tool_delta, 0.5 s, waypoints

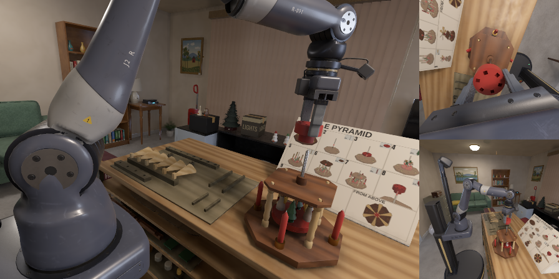R 249 107 495, -1 100 0, -12 0 -99, 61. Base. Camera 1287, 2 30 95, 100 -7 0

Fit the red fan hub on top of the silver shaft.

R507508515499501499494 B500500500
